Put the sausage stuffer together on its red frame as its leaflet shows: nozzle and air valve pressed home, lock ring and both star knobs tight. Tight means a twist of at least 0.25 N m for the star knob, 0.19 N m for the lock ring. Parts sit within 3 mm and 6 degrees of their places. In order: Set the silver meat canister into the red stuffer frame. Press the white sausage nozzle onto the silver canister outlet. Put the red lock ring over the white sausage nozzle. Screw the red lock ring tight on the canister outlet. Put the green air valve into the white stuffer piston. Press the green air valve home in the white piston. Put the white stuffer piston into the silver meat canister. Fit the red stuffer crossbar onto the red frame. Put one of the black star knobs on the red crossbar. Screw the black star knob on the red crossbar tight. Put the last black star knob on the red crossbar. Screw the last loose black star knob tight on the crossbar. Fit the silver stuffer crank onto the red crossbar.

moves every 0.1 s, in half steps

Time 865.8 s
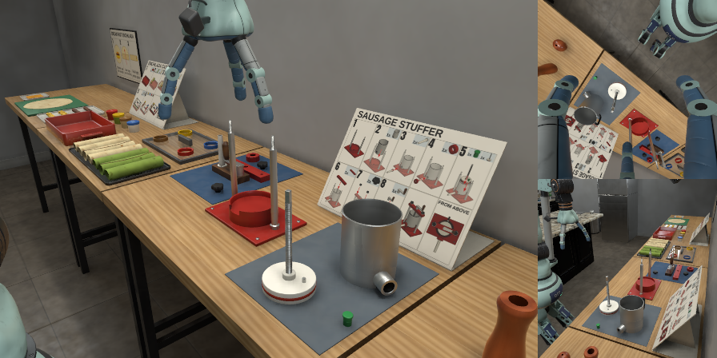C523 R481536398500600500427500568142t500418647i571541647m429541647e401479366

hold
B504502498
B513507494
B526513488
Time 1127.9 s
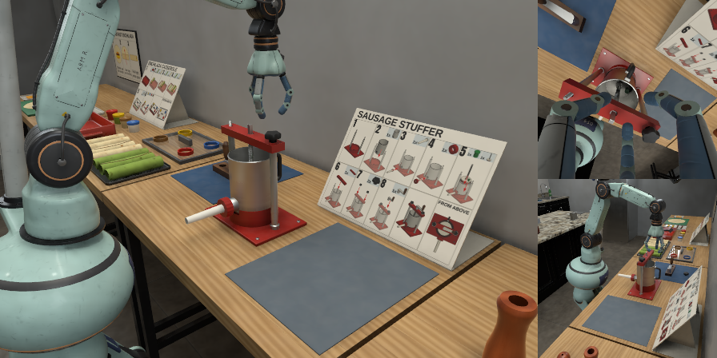C523 R496569517500600499561499421054t500465647i530517647m470518647e423488476

R491528574502466501500
R494530573502464501500
R494528573502464499500
R494530573502466501500
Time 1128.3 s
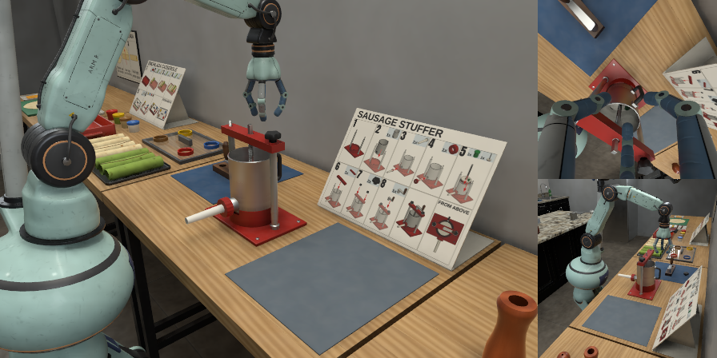C523 R494575536500600499582499443054t500465647i530517647m470518647e427492484

R493528575502466501500
R497526576502466501500
R496526574500464500500
R494528573501464498500
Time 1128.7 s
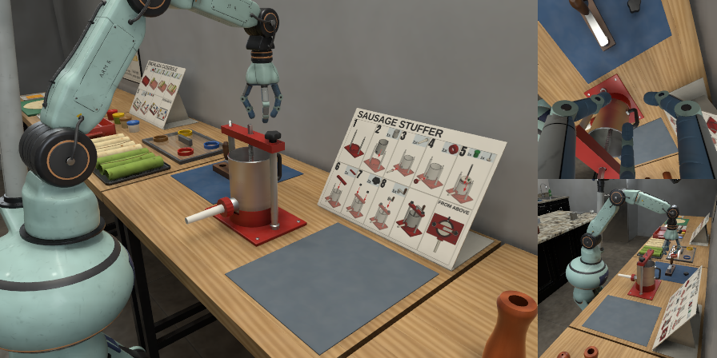C523 R492581552500600499594500466054t500465647i530517647m470518647e432499493

R492530573502464499500
R494530573502466501500
R496528574502466501500
R498528574502464501500
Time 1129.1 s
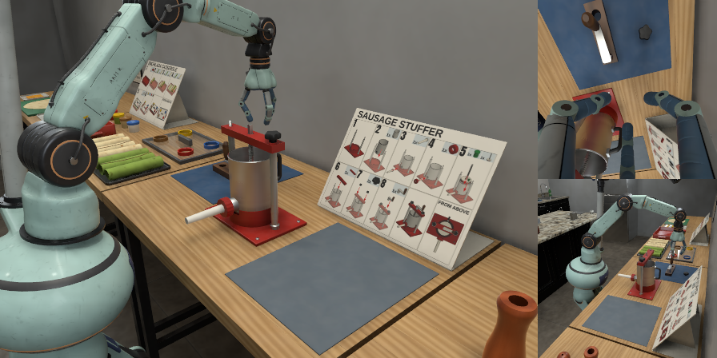C523 R491587568500600500600500492054t500465647i530517647m470518647e435507504

R496530572500464500500
R495534567501466498500
R495542561502466499500
R498548551502464501500
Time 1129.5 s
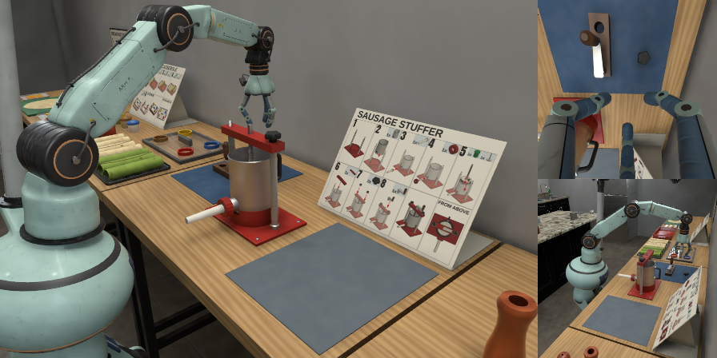C523 R490594581500600499599500515054t500465647i530517647m470518647e438519514

R500558544502464501500
R499564539500466500500
R500566537500466500500
R502566538502464499500
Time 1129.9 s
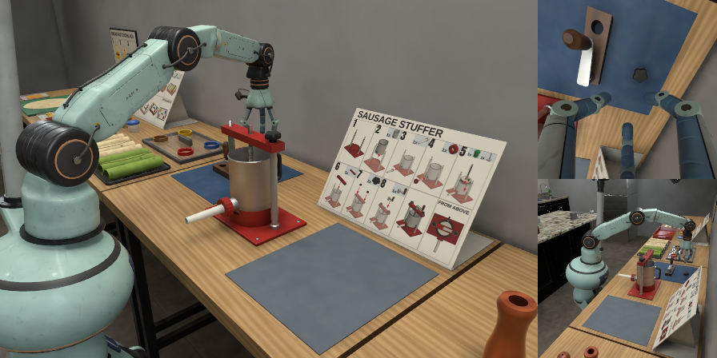C523 R489608591500600499590501544054t500465647i530517647m470518647e440532522

R504566537502464499500
R505564533500466500500
R506562524500472500500
R504556516502478499500
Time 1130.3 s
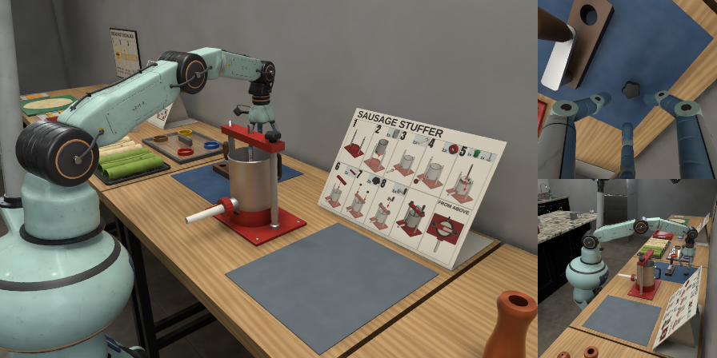C523 R490622598500600499576501565054t500465647i530517647m470518647e441547528

R502544509502484499500
R499530504500490500500
R499514502
hold
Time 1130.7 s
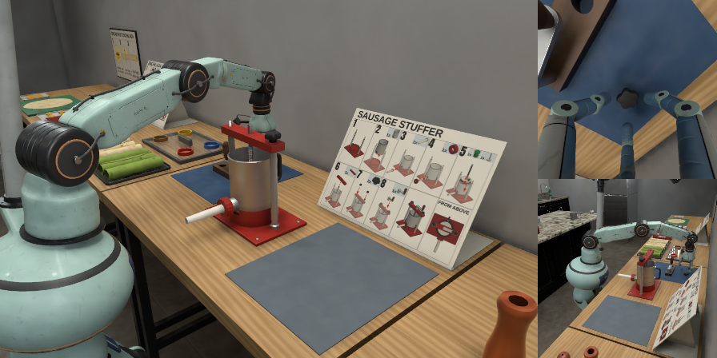C523 R490629600500600500571500571054t500465647i530517647m470518647e442551529

R500500500
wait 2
R500504500t500503499i497498499m503498499
R499510502t500506498i492496498m507495498
R502520501t500502500i498499500m502498500
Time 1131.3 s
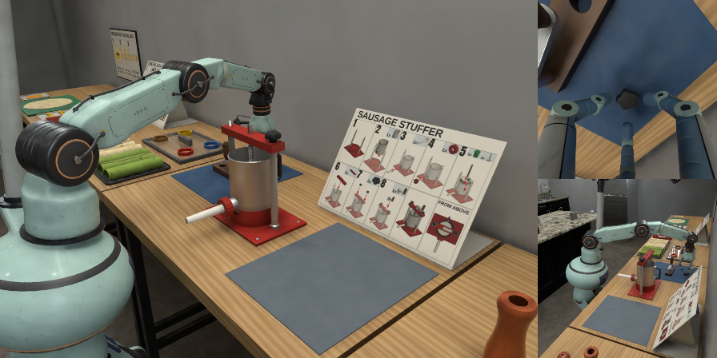C523 R490630600500600500571500571049t500468646i528516646m472516646e442552529

R502524501t500499501i501501501m499500501
R500526500t500497501
R498524499
R498520499
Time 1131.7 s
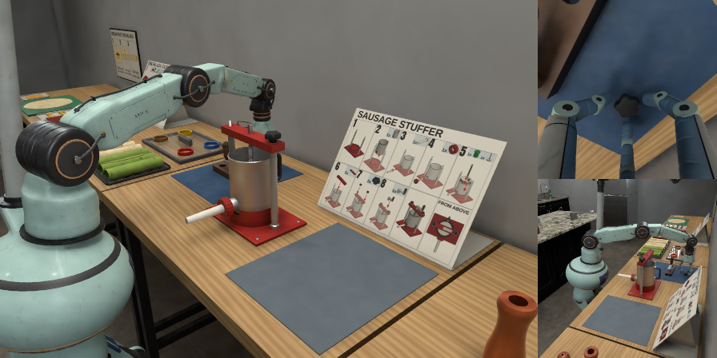C523 R490635600500600500571500571050t500467647i528517647m471516647e442555529

R500514500
R500508500
hold
hold
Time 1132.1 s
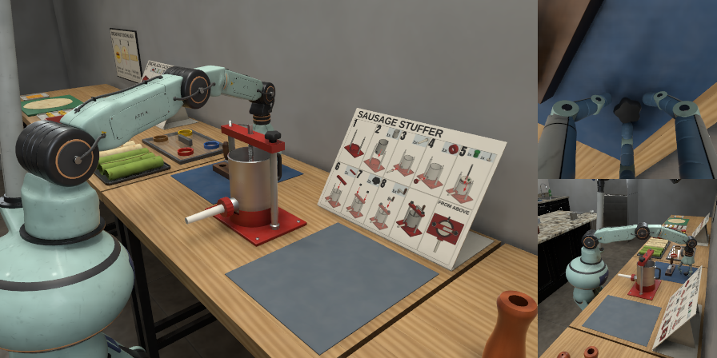C523 R490637600500600500571500571050t500467647i528517647m471516647e442556530

hold
Rt500506500i495497500m505497500
Rt500511500m509495500
Rm505498500
Rt500505500i495497500m505497500
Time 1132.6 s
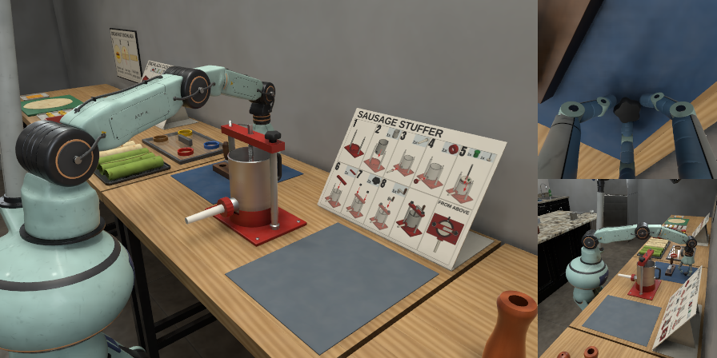C523 R490637600500600500571500571037t500475647i524514647m477513647e442555529

Rt500499500i495497500m501500500
Rt500504498i494496497m507495497
Rt500509496i490494495m512493494
Rt500512495i488493494m515491493
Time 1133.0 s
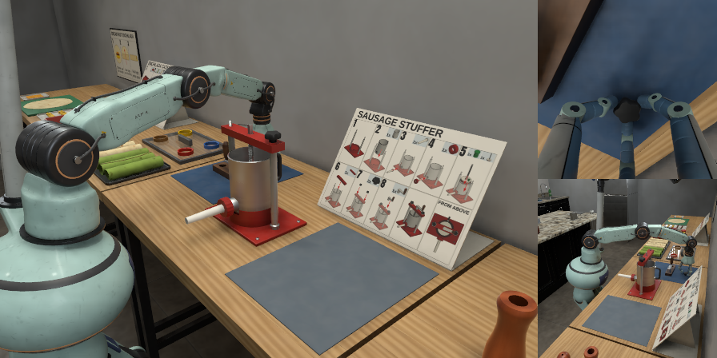C523 R490637600500600500571500571033t500476646i522512646m478513646e442555529

Ri488494495
Rt500511496
Ri487494495m514491494
Rt500511496
Ri487493494m515490493
Rt500512496i486493494
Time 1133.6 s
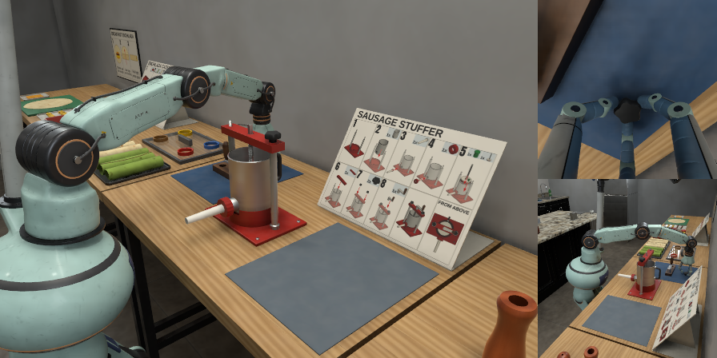C523 R490637600500600500571500571033t500477646i522512646m478513646e442555529

Rt500512495
R500498500i485492493m516490492
R500492500500496500500t500513495m517489492
R500484500500492500500
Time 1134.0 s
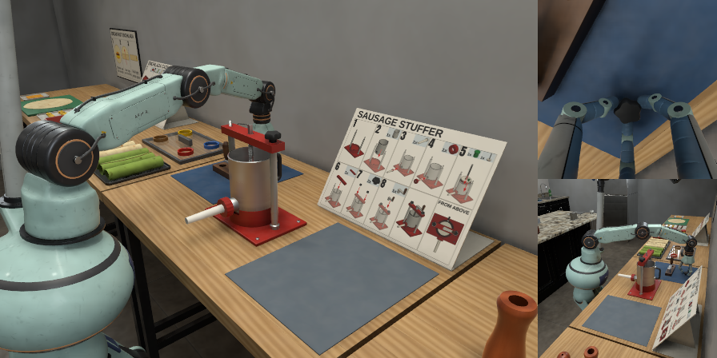C523 R490636600500600500569500572032t500477646i521513646m478513646e442555529

R501472498500488500500i484491493
R499458496500482500500
R499444489500476500500t500514494i484491492m518488491
R497438482500470500500i483491492
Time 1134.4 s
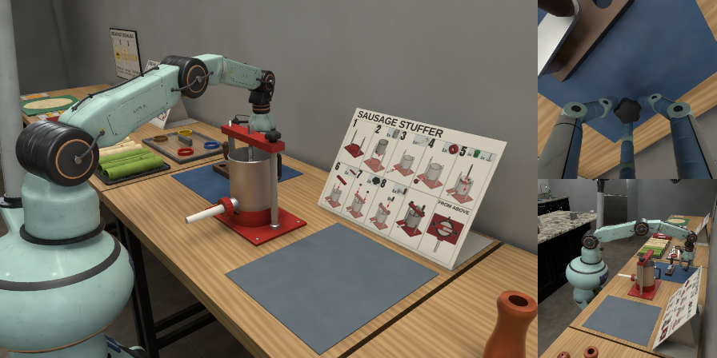C523 R490626598500600500557500582032t500477646i521512646m478512646e442548528

R494436477500466500500
R493438475500466500500m519488490
R491444473498466501500
R492450469498464501500
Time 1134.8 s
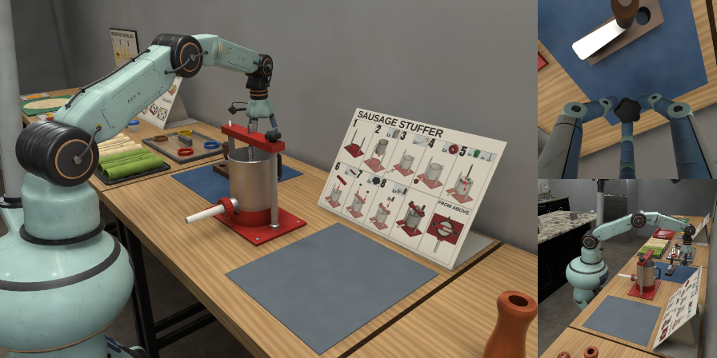C523 R488615593500600500537500593032t500477646i521512646m478512646e440534523

R490452468500464500500
R490450468500464500500
R491452466498466499500
R493454467498466501500
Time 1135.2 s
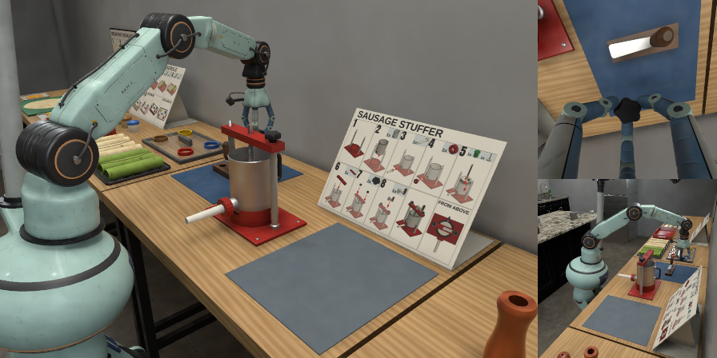C523 R486603585501600500508500600032t500477646i521512646m478512646e437522517

R493452467499464502500
R492450469500464500500
R493448467500464500500
R492454469500466500500
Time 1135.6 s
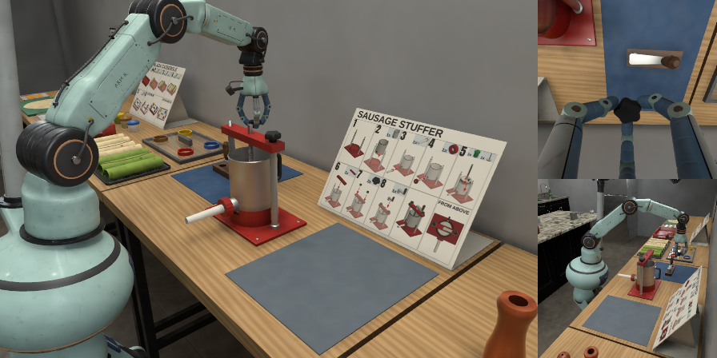C523 R485593578500600501481499598032t500477646i521512646m478512646e434513510

R490458468498466499500
R487460465498466501500
R487464465499466502500
R490468464500464500500
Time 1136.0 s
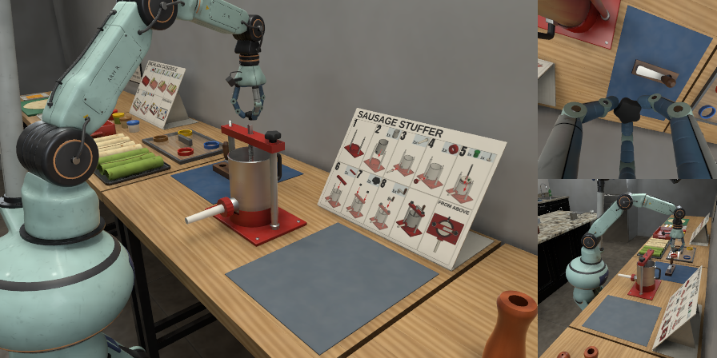C523 R483585572500600500459500591032t500477646i521512646m478512646e431505504

R490472464498464499500
R490474462498464499500
R490476462499466502500
R490476464499466502500
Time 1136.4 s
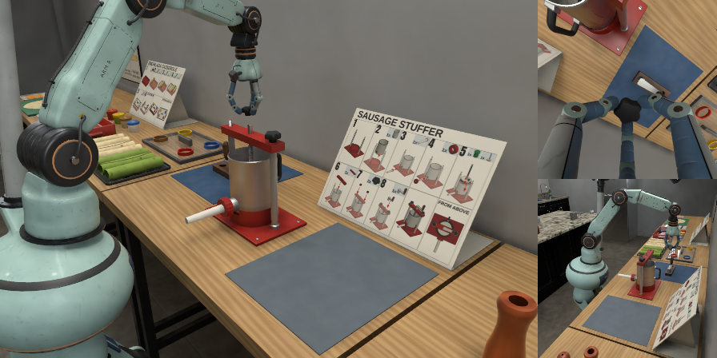C523 R481579563500600500436500577032t500477646i521512646m478512646e427498497

R489474466500464500500
R488470463500464500500
R488470461498466499500
R490472462498466499500
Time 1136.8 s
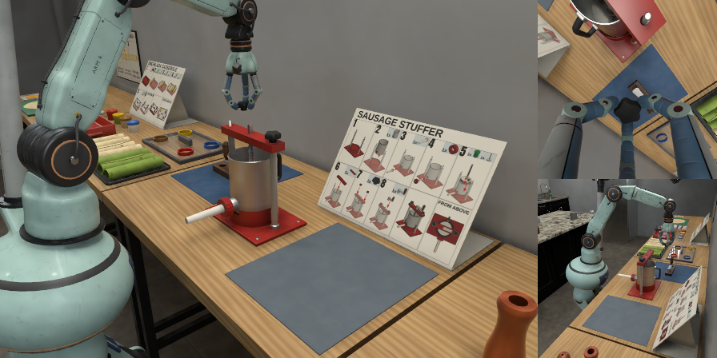C523 R478573554500600500416500555032t500477646i521512646m478512646e423493490

R490474464500464500500
R489474466499464502500t500515493m518487490
R489478466498464501500
R491482466498466499500
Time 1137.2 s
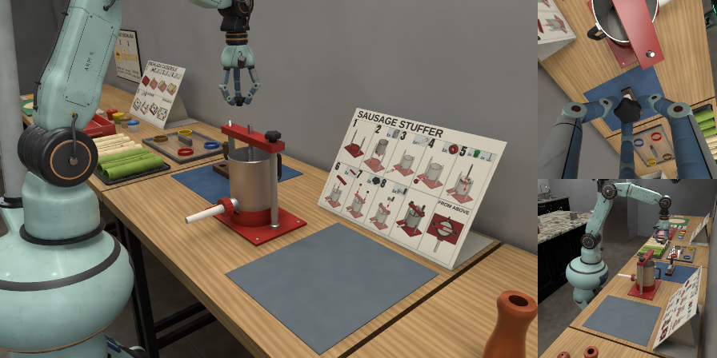C523 R476568547500600500405500530032t500477646i521513646m478512646e419489484

R491486466500466500500
R490492464500464500500
R489498466500464500500
R491498466500466500500
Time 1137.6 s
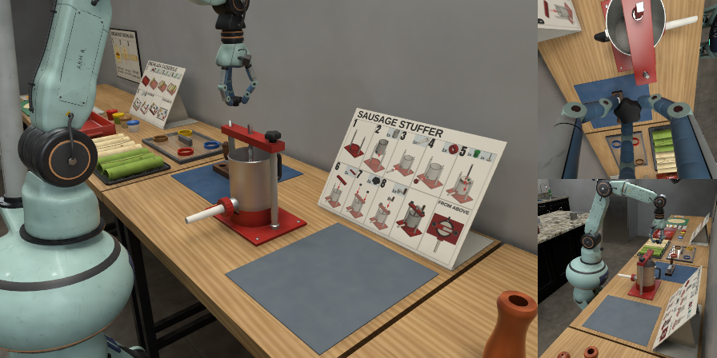C523 R474566540500600500400500507032t500477646i521513646m478512646e415486478

R491500466500466500500
R491502464498464499500
R490504468498466499500
R489506472499468502500
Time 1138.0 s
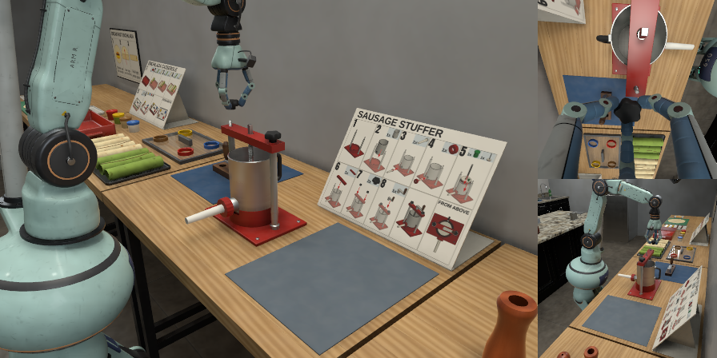C523 R472567532500600500403500478032t500477646i521513646m478512646e411483474

R492508477499474502500
R495508482500478500500
R497508489500486500500
R497506495500492500500
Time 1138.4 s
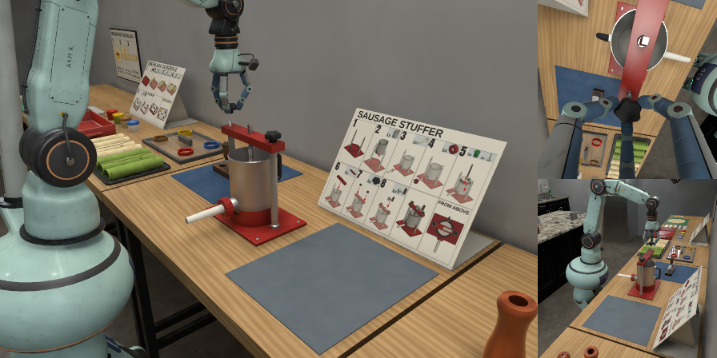C523 R471569528500600500407500464032t500477646i521513646m478512646e410482471

R498504499498496499500
hold
R500500500500500500500
hold
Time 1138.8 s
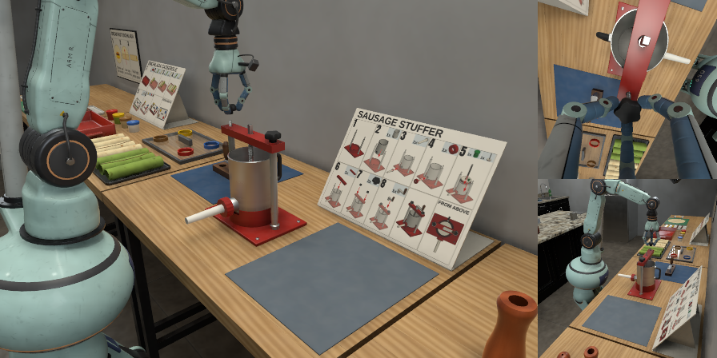C523 R471569528500600500407500463032t500477646i521513646m478512646e410482471

hold
R501502498
R501508498
R499510498
R499510498t499515493m519488490
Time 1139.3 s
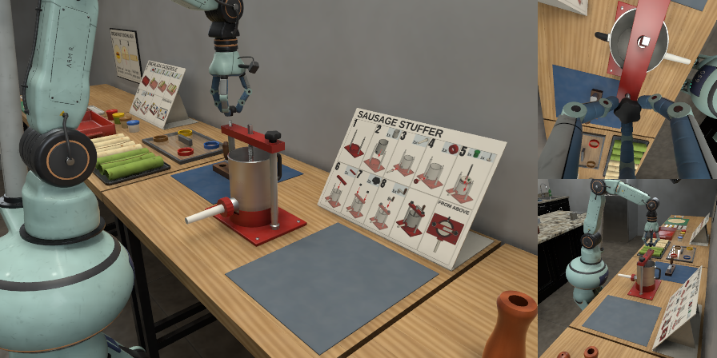C523 R470570528500600500407500463032t500477646i521513646m478512646e410482471

R501510498
R501508498
R500506500
R500504500
